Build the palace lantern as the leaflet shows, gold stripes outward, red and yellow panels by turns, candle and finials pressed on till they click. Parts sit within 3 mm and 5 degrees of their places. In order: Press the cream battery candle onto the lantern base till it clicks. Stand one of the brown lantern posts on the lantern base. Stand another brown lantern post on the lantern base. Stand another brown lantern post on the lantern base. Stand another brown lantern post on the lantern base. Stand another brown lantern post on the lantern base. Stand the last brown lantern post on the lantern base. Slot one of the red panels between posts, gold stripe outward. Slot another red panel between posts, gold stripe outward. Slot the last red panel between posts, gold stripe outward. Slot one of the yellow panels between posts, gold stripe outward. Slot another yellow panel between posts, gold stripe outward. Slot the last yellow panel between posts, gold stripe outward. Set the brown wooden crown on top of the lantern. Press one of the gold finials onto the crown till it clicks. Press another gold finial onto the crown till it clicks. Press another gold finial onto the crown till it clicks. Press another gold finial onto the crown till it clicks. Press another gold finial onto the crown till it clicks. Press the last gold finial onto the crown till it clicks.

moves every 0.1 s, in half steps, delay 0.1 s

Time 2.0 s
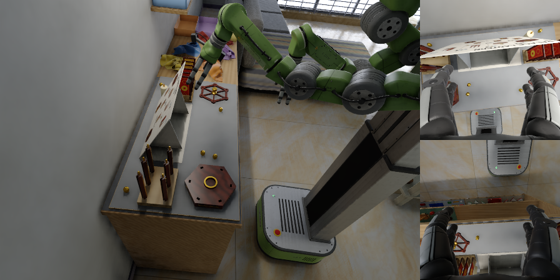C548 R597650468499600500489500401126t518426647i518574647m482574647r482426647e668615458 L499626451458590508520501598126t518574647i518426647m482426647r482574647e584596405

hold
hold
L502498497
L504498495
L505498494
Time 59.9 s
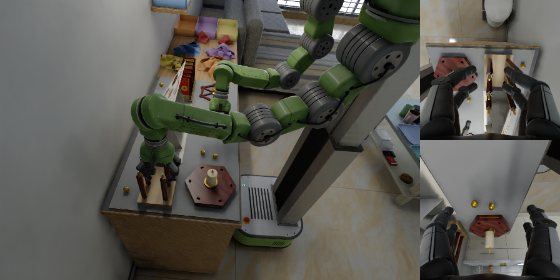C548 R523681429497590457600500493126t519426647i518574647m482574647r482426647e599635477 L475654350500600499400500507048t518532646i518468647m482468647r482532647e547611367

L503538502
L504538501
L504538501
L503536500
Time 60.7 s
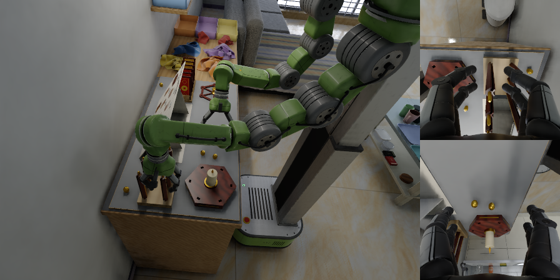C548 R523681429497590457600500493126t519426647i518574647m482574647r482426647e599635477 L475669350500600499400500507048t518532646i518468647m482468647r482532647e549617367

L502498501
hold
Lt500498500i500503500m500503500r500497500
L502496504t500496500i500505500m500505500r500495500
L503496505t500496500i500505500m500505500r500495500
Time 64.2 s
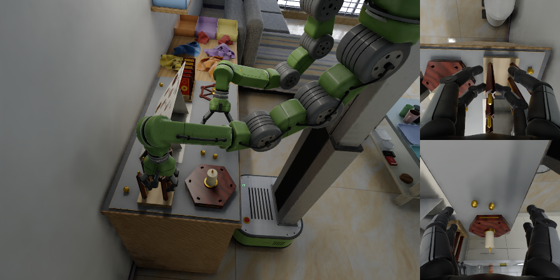C548 R523681429497590457600500493126t519426647i518574647m482574647r482426647e599635477 L475669350500600499400500507046t518540647i518478647m482487646r482513646e550618368

hold
hold
L502482501
L502464501
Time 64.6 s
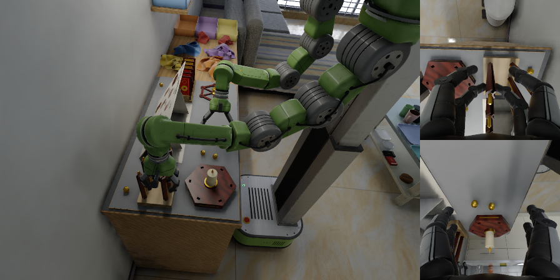C548 R523681429497590457600500493126t519426647i518574647m482574647r482426647e599635477 L475669350500600499400500507055t518541647i518470648m482487646r482513646e550618368

L503446502
L509438502500504500500
L524448501501514498500
L544470499501524498500
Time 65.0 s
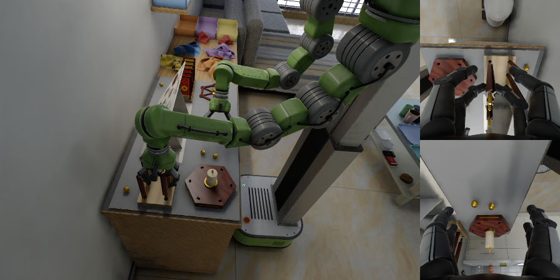C548 R523681429497590457600500493126t519426647i518574647m482574647r482426647e599635477 L476660350499600499400500508056t518541647i518470648m482487646r482513646e549615368

L557488496500532500500
L559496493500534500500
L558500495501534498500
Re498502499 L555502498500534497500e545498505
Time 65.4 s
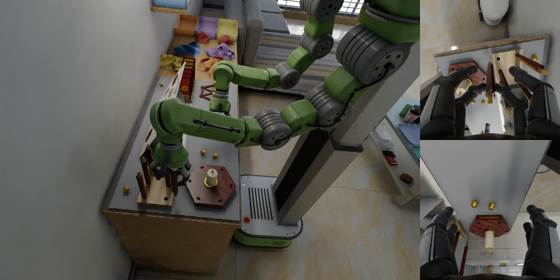C548 R523681429497590457600500493126t519426647i518574647m482574647r482426647e599635477 L486656350499600500404499529056t518541647i518470648m482487646r482513646e557616368

Re498504499 L554502500500534497500e545492508
L554500500501532498500
L554500500501532498500
L554502500500534500500
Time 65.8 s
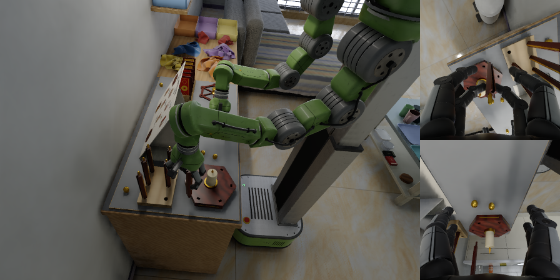C548 R523681429497590457600500493126t519426647i518574647m482574647r482426647e599635477 L497656349499600500414499551056t518541647i518470648m482487646r482513646e568616370

L554504502500534500500
L553506507498532499500
L555506508500532497500
L557504509501532498500
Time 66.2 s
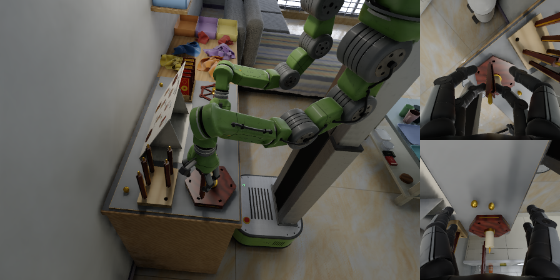C548 R523681429497590457600500493126t519426647i518574647m482574647r482426647e599635477 L508657349499600500429499571056t518541647i518470648m482487646r482513646e578617372

L557504509500534500500
L552506508498532499500
L543506506500526497500
L531504506501518498500
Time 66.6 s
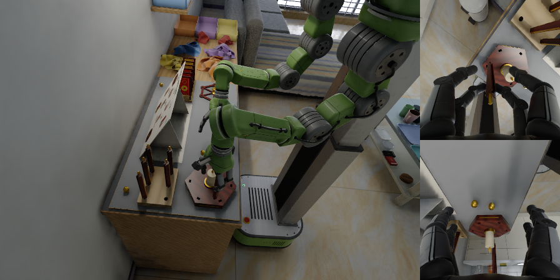C548 R523681429497590457600500493126t519426647i518574647m482574647r482426647e599635477 L520658351499600500449500586056t518541647i518470648m482487646r482513646e590618375

L516502502501510498500
hold
Le504486501
hold
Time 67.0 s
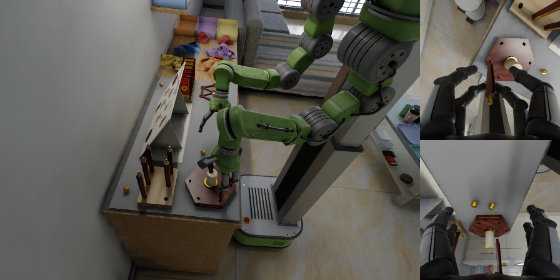C548 R523681429497590457600500493126t519426647i518574647m482574647r482426647e599635477 L524659351500600500457500590056t518541647i518470648m482487646r482513646e593617376

hold
L503498502
L503500502
L502504501
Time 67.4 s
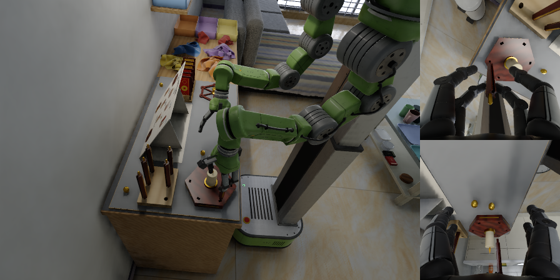C548 R523681429497590457600500493126t519426647i518574647m482574647r482426647e599635477 L524659351500600500456500590056t518541647i518470648m482487646r482513646e593616377

L502504501
L502504501
L502506501
L502506501
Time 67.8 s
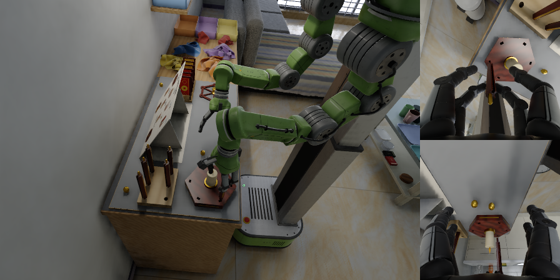C548 R523681429497590457600500493126t519426647i518574647m482574647r482426647e599635477 L524660351500600500456500590056t518541647i518470648m482487646r482513646e593617377

L502504501
L502504501
L502504501
L503506502
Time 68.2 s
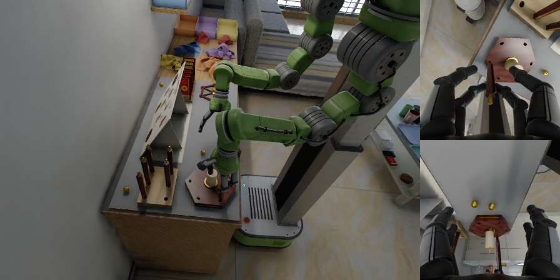C548 R523681429497590457600500493126t519426647i518574647m482574647r482426647e599635477 L524662351500600500456500590056t518541647i518470648m482487646r482513646e593618377

L503506502
L502506501
L502504501
L502506501
